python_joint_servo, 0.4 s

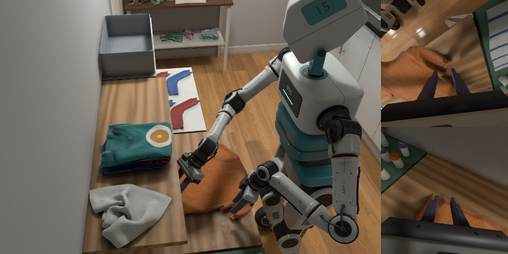R joints 51 -3 -68 63 -164 59 47, 626 102 832, 63 22 -75, 34 -94 0, 36. L joints 18 56 -45 133 -141 79 35, 374 202 833, 34 -15 -93, 42 91 0, 42. Torso joints 398. Base. Camera 683 1021 2006, -11 -74 -66, -99 15 0
right.servo_j([0.898, -0.059, -1.190, 1.101, -2.858, 1.035, 0.815])
right.gripper.move(0.036)
left.servo_j([0.316, 0.981, -0.787, 2.320, -2.460, 1.371, 0.609])
left.gripper.move(0.042)
torso.move(0.398)
base.move(0.000, 0.000, 0.000)

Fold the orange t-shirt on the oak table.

right.servo_j([0.980, -0.231, -1.376, 0.768, -2.780, 0.848, 0.924])
left.servo_j([0.258, 0.949, -0.834, 2.253, -2.562, 1.287, 0.603])
left.gripper.move(0.039)
